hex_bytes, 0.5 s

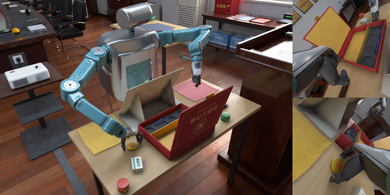R -118 833 862, 0 100 0, 78 0 62, 79, tips 15 2 125, 21 95 126, 4 97 125. L 261 653 1153, 0 100 0, -5 0 100, 19, tips 17 -23 106, 17 -70 108, 6 -44 74. Base. Camera 854, -3 53 85, 100 5 0

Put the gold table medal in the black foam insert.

80280483580080080087880F9277E77FF73D80180279D7F1800800800800800800CD8800800800800800800800800800800800800
